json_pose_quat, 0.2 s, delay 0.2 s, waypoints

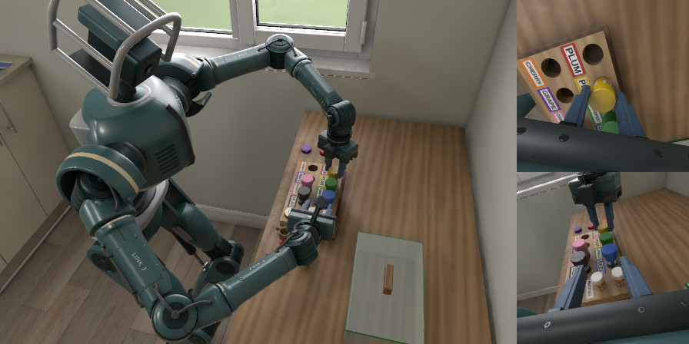R 488 23 936, 4 94 -34, 100 -5 -1, 48. L 505 228 888, -2 2 -100, 86 -51 -3, 36. Base. Camera 578 -738 1752, -23 71 -67, 96 27 -5
{"right": {"position": [0.488, 0.023, 0.936], "rotation": [0.400, -0.593, -0.563, -0.413], "gripper": 0.048}, "left": {"position": [0.505, 0.228, 0.888], "rotation": [0.013, -0.868, -0.496, 0.005], "gripper": 0.036}, "base": [0.000, 0.000, 0.000]}

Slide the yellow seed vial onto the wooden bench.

{"right": {"position": [0.499, 0.116, 0.936], "rotation": [0.390, -0.606, -0.549, -0.424]}, "left": {"position": [0.505, 0.228, 0.916], "gripper": 0.026}, "base": [-0.001, 0.000, 0.000]}
